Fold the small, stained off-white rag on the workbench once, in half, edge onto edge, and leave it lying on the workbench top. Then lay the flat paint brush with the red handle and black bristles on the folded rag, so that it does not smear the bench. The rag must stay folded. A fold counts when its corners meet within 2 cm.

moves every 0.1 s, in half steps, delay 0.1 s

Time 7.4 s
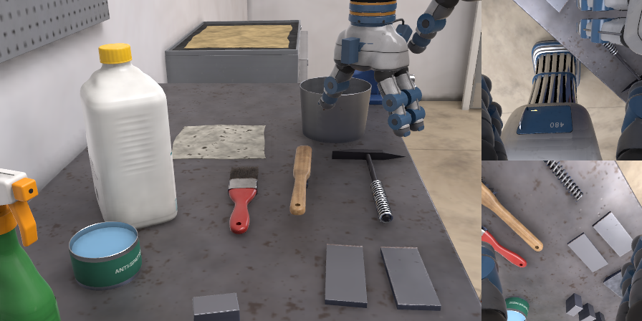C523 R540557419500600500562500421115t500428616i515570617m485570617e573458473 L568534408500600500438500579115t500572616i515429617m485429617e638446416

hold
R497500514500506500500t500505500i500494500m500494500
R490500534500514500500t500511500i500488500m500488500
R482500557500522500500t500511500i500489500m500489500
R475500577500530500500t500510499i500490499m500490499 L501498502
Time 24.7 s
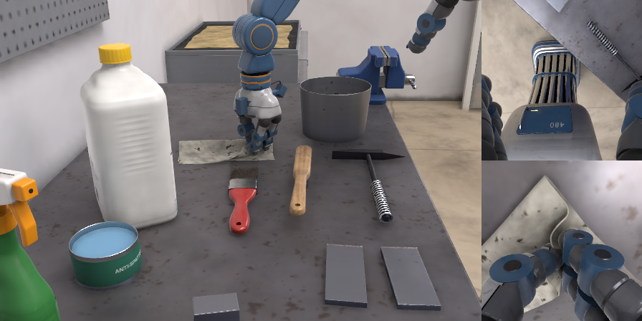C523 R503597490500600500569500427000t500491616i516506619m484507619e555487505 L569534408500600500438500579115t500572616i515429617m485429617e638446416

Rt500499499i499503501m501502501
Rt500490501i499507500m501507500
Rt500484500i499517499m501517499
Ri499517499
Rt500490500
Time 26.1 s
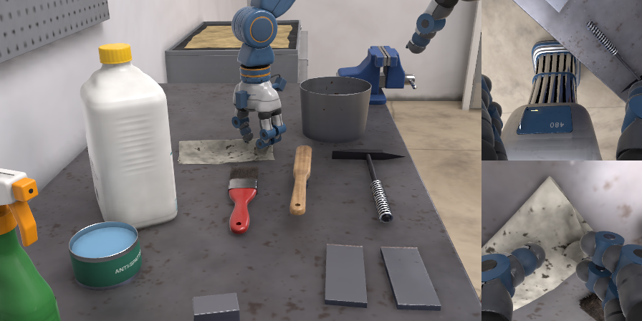C523 R503591491501600503573501432028t500474616i515525617m485525617e556483504 L569534408500600500438500579115t500572616i515429617m485429617e638446416

R490482513540432486500
R488486513542428486500
R491488514540430486500
R494490513536436488500
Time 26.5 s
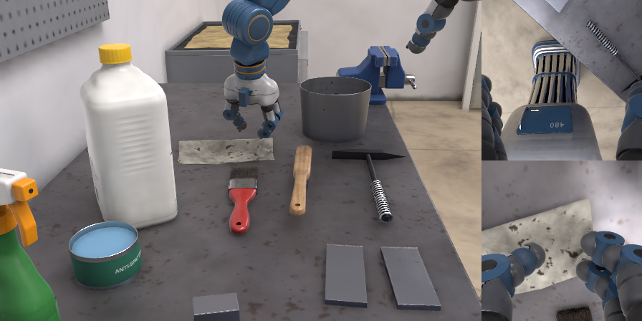C523 R501587493501595533597506478028t500474616i515525617m485525617e555484494 L568534408500600500438500579115t500572616i515429617m485429617e638446416

R496492510528450489500
R497494508519466493500
R497498503510482498500
hold
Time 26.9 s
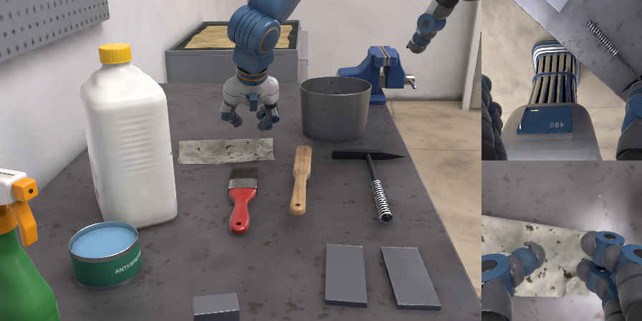C523 R500585495493587549599500513028t500474616i515525617m485525617e555484489 L568534408500600500438500579115t500572616i515429617m485429617e638446416

hold
R490510497500500500500
R481520495
R478528494
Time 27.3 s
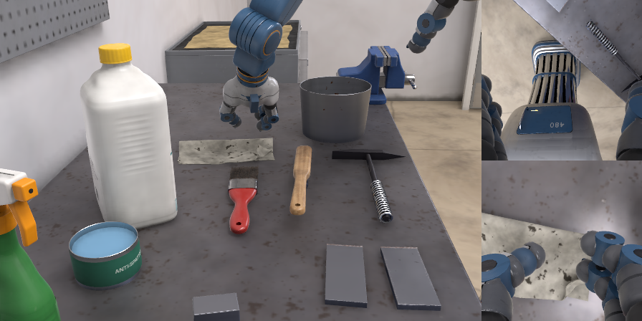C523 R498587495493587549599500514028t500474616i515525617m485525617e554487488 L569534408500600500438500579115t500572616i515429617m485429617e638446416

R478532494
R488532496502500499500
R497528497
R505516491
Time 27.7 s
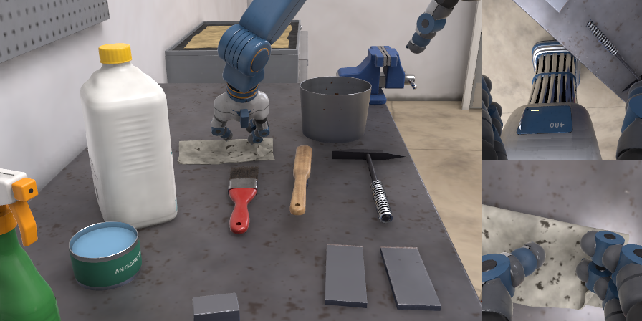C523 R494594493494586550599499514028t500474616i515525617m485525617e552496486 L568534408500600500438500579115t500572616i515429617m485429617e638446416

R513502484
R519492477
R520490475
R521492472
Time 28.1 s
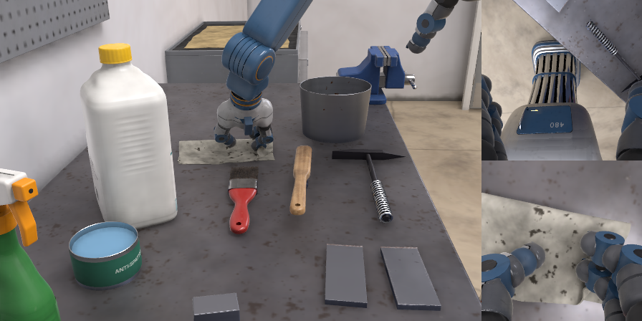C523 R497594490493586550599500514028t500474616i515525617m485525617e553493484 L569534408500600500438500579115t500572616i515429617m485429617e638446416

R524498469
R524502469
R520506475
R513510484
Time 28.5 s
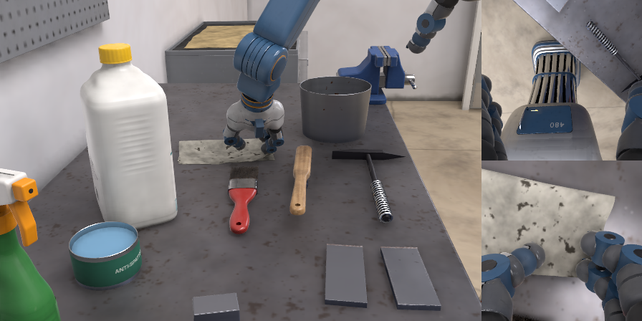C523 R502594483493586550599500514028t500474616i515525617m485525617e553491480 L569534408500600500438500579115t500572616i515429617m485429617e638446416

R506510493
R503506497
R502500499
R500482500498500501500
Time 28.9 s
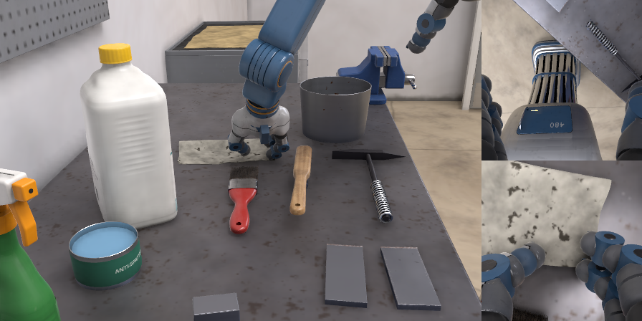C523 R504596481493586550599500514028t500474616i515525617m485525617e553492479 L568534408500600500438500579115t500572616i515429617m485429617e638446416

R500464500496506501500
R505458496486522503500
R508462493477540507500
R510468492472554511500
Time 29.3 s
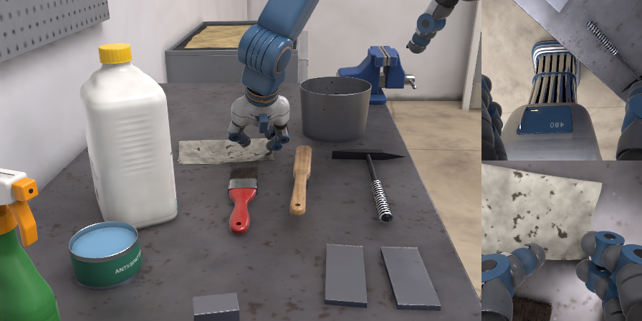C523 R504589481497590544600503502028t500474616i515525617m485525617e555485484 L569534408500600500438500579115t500572616i515429617m485429617e638446416

R512474491468560511500
R512476491466560511500
R509474490468558511500
R509476490470554510500
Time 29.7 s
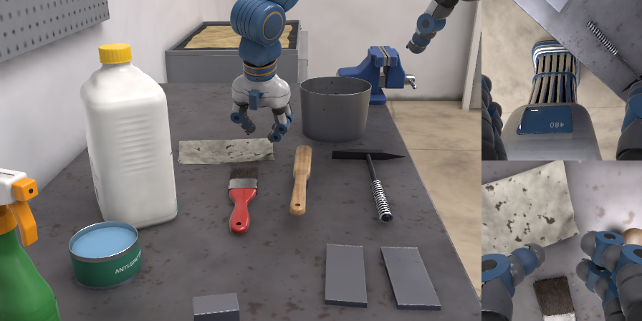C523 R506583478503598521590506457029t500474616i515525617m485525617e557478493 L568534408500600500438500579115t500572616i515429617m485429617e638446416

R510480492474548510500
R509484494480538508500
R505488496484526504500
R501494497492512501500
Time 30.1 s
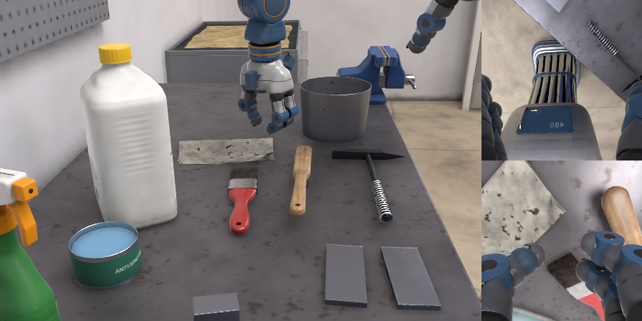C523 R508579477501600502571501429029t500474616i515525617m485525617e561473499 L569534408500600500438500579115t500572616i515429617m485429617e638446416

R502498499498504501500
hold
hold
hold
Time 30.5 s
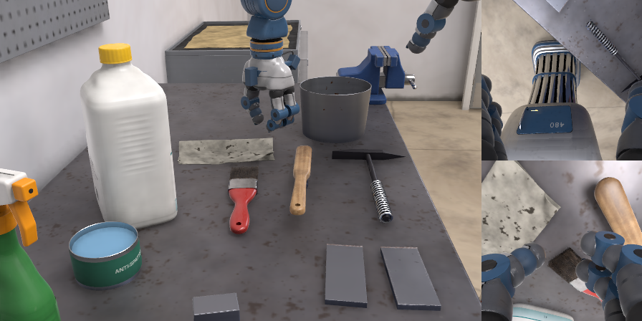C523 R508578477500600500568500427029t500474616i515525617m485525617e561472500 L569534408500600500438500579115t500572616i515429617m485429617e638446416

Rt500493503i500506503m500507503
Rt500479505i500521505m500520505
Rt500465503i500536503m500534503
Rt500462497i500537498m500535499
Rt500473495m500527496
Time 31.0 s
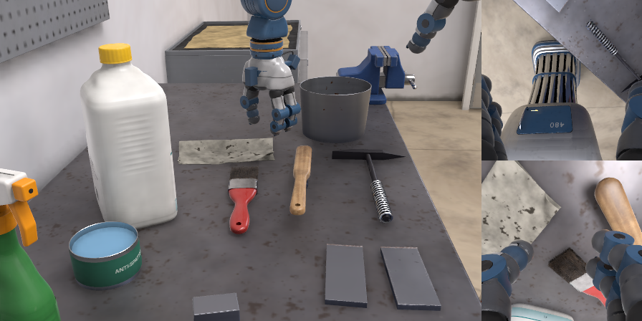C523 R508579477500600500568500427074t500450622i515548623m485547622e561472500 L569534408500600500438500579115t500572616i515429617m485429617e638446416

Rt500484494i500517495m500519495
Rt500492497
Rm500506498
R500500500500502500500t500500499i500499499m500499499
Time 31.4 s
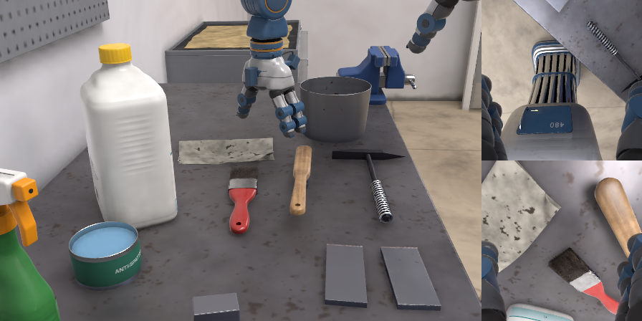C523 R508579477500600500568500427115t500429616i515569618m485569618e561472500 L569534408500600500438500579115t500572616i515429617m485429617e638446416

R497500493500512500500t500509500i500492500m500492500
R495500483500526500500t500512500i500488500m500489500
R493500471500542500500t500511500i500489500m500489500
R490502463500554500500t500511499i500490499m500490499
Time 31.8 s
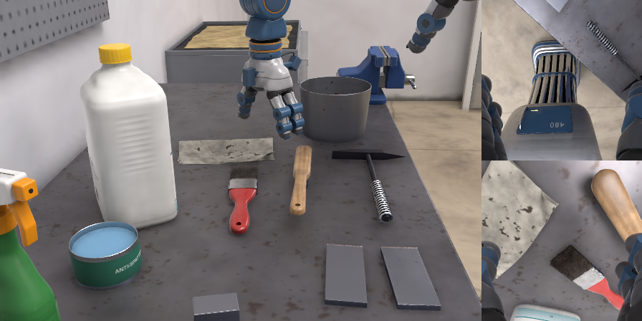C523 R507579474500600500557500418101t500437616i515560618m485561618e560473496 L569534408500600500438500579115t500572616i515429617m485429617e638446416

R489502461500560500500t500511499i500490499m500490499
R490502459500562500500t500511499i500489499m500489499
R487500458500562500500t500512497i500488497m500488497
R487500458500564500500t500513495i500487495m500488495
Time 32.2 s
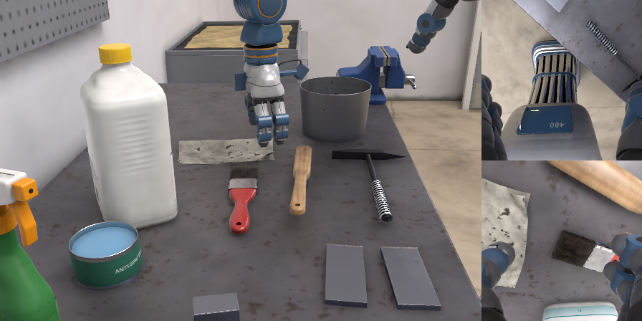C523 R505579465500600500514500401077t500450615i515549617m485549617e559475487 L569534408500600500438500579115t500572616i515429617m485429617e638446416

R487500458500564500500t500513493i500486493m500487493
R488502460500564500500t500512494i500488494m500488494
R488502460501564502500t500500499i500500499m500499500
R488502460501562502500t500502499i500499499m500498499
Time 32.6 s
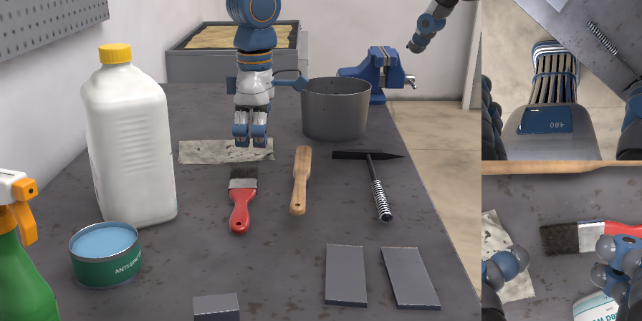C523 R502580456501600500465500406048t500464609i515534610m485535610e558478478 L569534408500600500438500579115t500572616i515429617m485429617e638446416

R489502457500562500500t500503499i500497499m500497499
R487500458500564500500m500497498
R488500460500564500500i500496499m500497499
R488504460498564501500i500499499
